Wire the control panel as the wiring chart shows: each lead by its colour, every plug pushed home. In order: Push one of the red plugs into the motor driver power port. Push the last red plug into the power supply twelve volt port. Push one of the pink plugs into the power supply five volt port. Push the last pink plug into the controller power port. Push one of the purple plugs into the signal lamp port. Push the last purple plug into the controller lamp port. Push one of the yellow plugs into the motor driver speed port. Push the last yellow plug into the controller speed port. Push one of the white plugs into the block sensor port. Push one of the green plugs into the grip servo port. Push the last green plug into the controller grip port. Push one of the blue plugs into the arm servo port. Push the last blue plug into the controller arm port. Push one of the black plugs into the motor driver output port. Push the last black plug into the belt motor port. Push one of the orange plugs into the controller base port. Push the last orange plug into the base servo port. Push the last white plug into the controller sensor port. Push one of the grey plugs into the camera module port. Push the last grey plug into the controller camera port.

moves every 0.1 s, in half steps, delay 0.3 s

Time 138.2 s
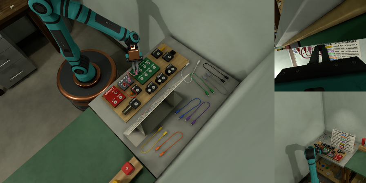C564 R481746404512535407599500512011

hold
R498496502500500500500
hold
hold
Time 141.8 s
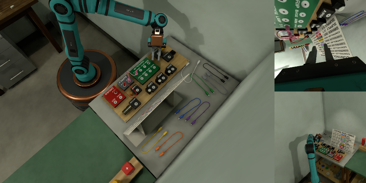C564 R513718409489544411599498487025

R581502460508516498500
R574508451509516495500
R568512442510516497503
R566516438510516497500
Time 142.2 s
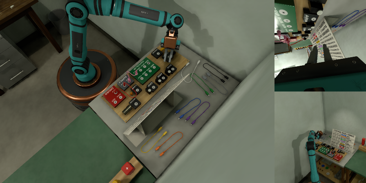C564 R532717404479549416597498474019

R564518435509516497496
R565520434511516496500
R564520434511514495500
R564520434511514495500
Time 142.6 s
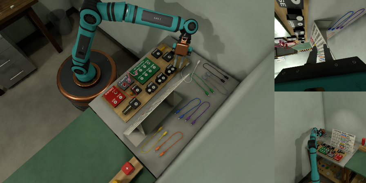C564 R546720394471555422593498464022

R562520435509514496500
R558520433509512495500
R548522433507508496500
R538522433505506497500
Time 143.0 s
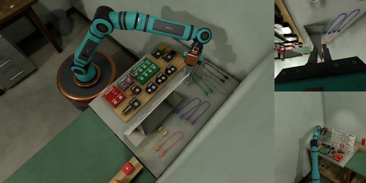C564 R558724382465561429589499455018

R525526435
R514528434502502499500
R505530434
R502530433
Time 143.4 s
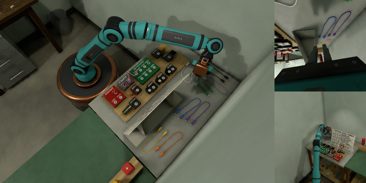C564 R568728369462566435586500449018

R498530436
R498530436
R499530437
R498530438
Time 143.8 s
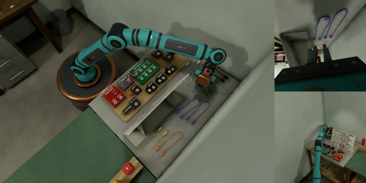C564 R570734357461566436585500448018

R498524447
R496520455
R497512469
R497508480
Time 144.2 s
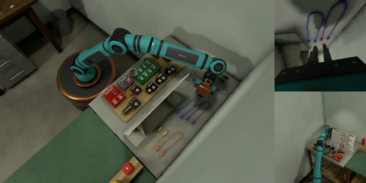C564 R570740346461566436585500448018

hold
R498498497
R497496499
hold
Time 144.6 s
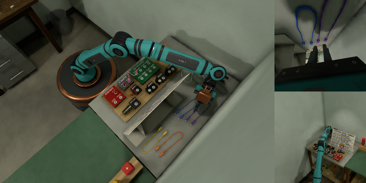C564 R570744338461566436585500448018

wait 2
R496502498
R495508496500502500503
R491520489
R489530486500504500494
R486534485500504500500
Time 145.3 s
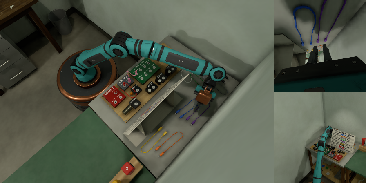C564 R570744338461566436586500448018

R487532487500504500500
R489524490
R493516493
R494512494
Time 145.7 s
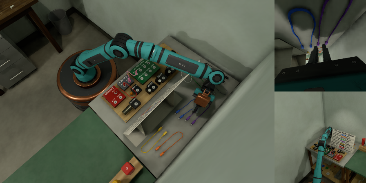C564 R569750335460566437584500446015

R495508496
R496506498
R497502499
R497500499
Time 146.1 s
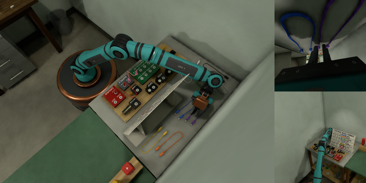C564 R568754334459566437584500446015

hold
hold
hold
hold
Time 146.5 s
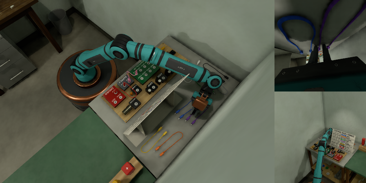C564 R568755333459566437584500446015

hold
hold
hold
R498498501499502498485
hold
R498498501500500500500
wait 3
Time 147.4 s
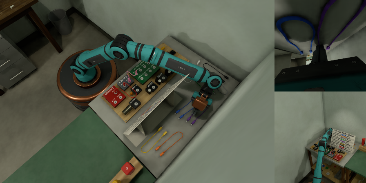C564 R568756333459566437584500445002

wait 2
R499496503
R502496506
R508494512
R514494517
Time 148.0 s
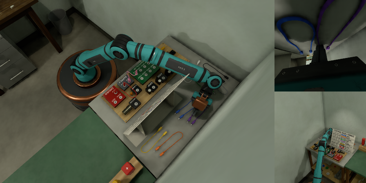C564 R568756333459566437584500445002

R519494521
R520496523
R521496525
R521496525
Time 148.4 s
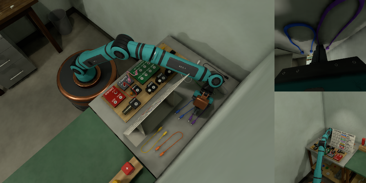C564 R569755335459566437584500445002

R524498525
R523498524
R516496518
R510494512
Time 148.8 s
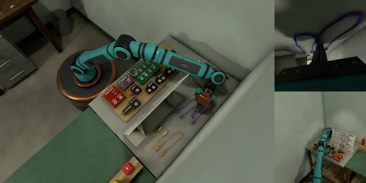C564 R574755340459566437584500445002

hold
R499496503500500500521
hold
hold
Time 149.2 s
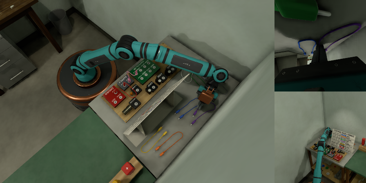C564 R577755343459566437584500445002

hold
hold
hold
hold
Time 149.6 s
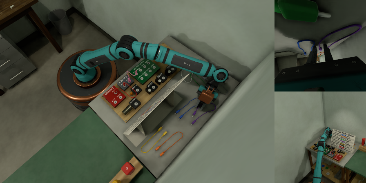C564 R577755343459566437584500446023

hold
hold
hold
hold
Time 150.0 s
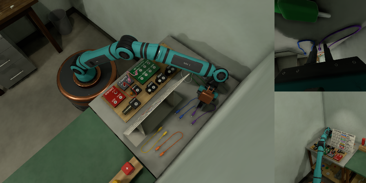C564 R577755343459566437584500446023

hold
hold
hold
hold
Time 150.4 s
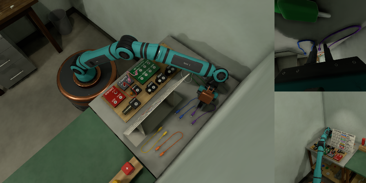C564 R577755343459566437584500446023

hold
R496496498499502498500
R491496494
R484496487500504500500
R480494480500506500500
R477494477500506500500
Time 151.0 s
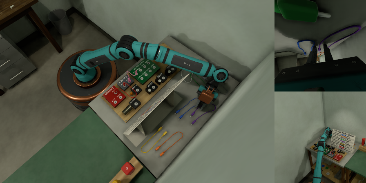C564 R577755343459566437584500445023

R477496477499506498500
R478496479
R479496481500504500500
R483498483
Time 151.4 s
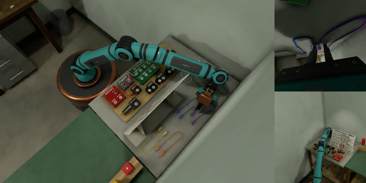C564 R575755340457566438582500443023

R485498486
R489498488
R491496492
hold
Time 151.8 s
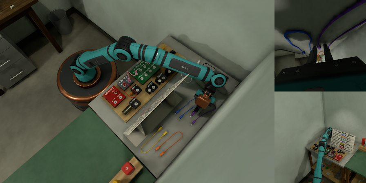C564 R571755336456566439581500441023

hold
R498496501500500500478
hold
hold
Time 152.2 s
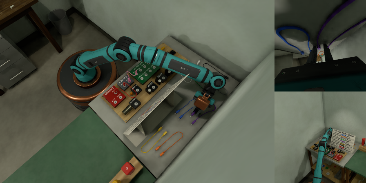C564 R570755334456566439580500441023

hold
hold
hold
hold
hold
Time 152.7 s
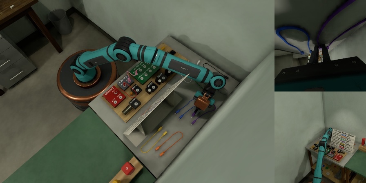C564 R570755334455566439580500441011

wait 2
R496496501499500498514
R496496501499500498506
hold
R498498501
R498498497500496500500
R492498493500492500500
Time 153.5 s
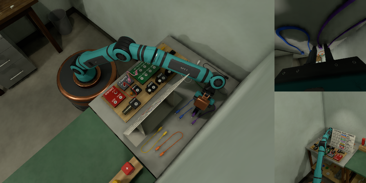C564 R570755334456566439580499441017

R490496490500490500500
hold
R496496498
hold
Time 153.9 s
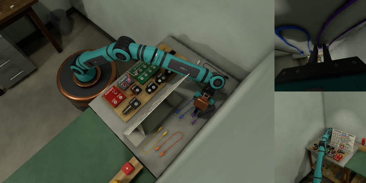C564 R569755334457566438582499442017

R498496501500500500483
hold
hold
hold
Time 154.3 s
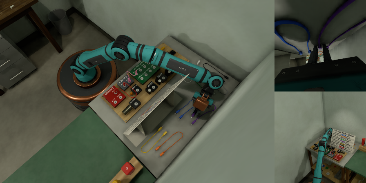C564 R569756333459566437583499445016

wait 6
R497494499
hold
hold
R497496499
hold
hold
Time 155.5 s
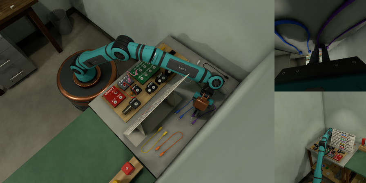C564 R569755333459566437583499445011

R498494501
R499490503
R501482504
R503476508
R504468509
R505460511500498500500
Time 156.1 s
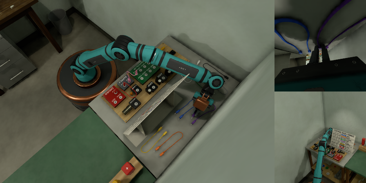C564 R569755333459566437583499445011

R506450513500494500500
R510440515502490499500
R514432517501486497500
R515426517499482498500
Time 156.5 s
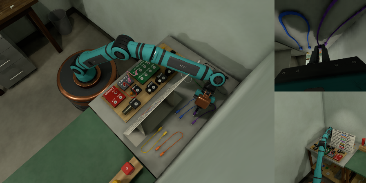C564 R570750334459566437583500445011

R517420518500476500500
R518414520500472500500
R519410520500470500500
R520410520499470498500
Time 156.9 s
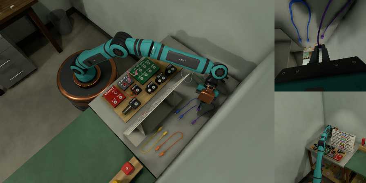C564 R573739337464566434588499452011

R518412519500470500500
R517412520499470498500
R516414518500470500500
R514412517498470499500
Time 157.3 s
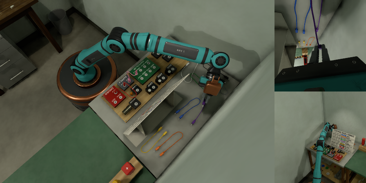C564 R577722341478566429596500470011

R515416517498470498500
R512416516498470498500
R512416517498472498500
R511416516498472500500
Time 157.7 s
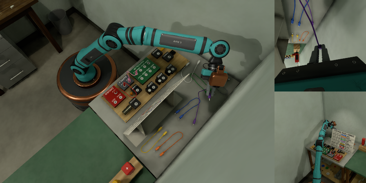C564 R580707344492566425599500489011

R510418518498472500500
R507420522498472500500
R502426526500472500500
R495430534504472501500
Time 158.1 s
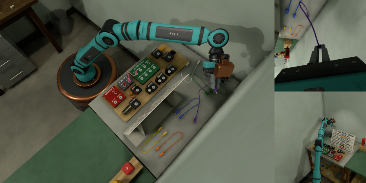C564 R583692347505565424600500507011

R487436540506472501500
R481442547510472502500
R473448555512474503500
R468452561515474507500
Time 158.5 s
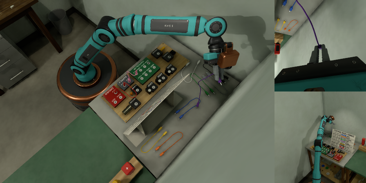C564 R584679352518566427597500524011

R462456567516474508500
R464460567517476507500
R472472546512484503500
R485486524506492501500
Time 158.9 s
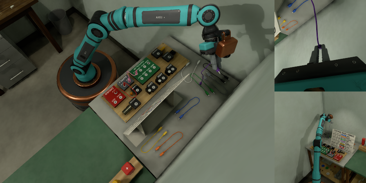C564 R580671361527571434592501538011

R495498504
hold
hold
hold
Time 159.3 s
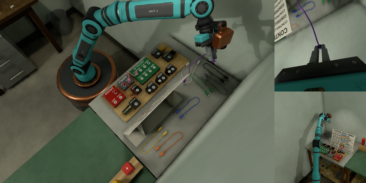C564 R575666370531576443587500549011

hold
hold
R496496503
hold
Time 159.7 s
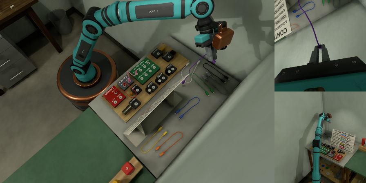C564 R575666370531576443587500549011

hold
hold
R482486524505492503500
R466476548512482507500
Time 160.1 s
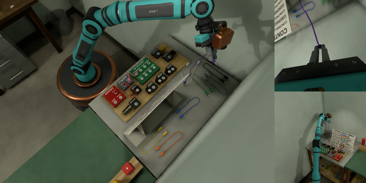C564 R575666370531576443587500549011

R451466566517476510500
R446470568519476512500
R446480565519478515500
R444486563518480516500
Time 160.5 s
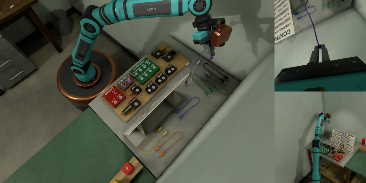C564 R572664375533579449584501554011

R439490561519480518500
R433492561520480520500
R432494560519480520500
R433494558520482519500
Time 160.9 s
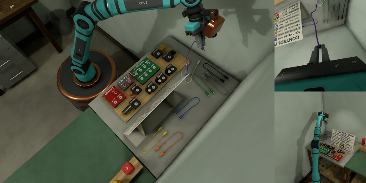C564 R562661387531587462575501566011

R437494556520482520500
R435492554520482519500
R437492549517484520500
R437494543515484519500
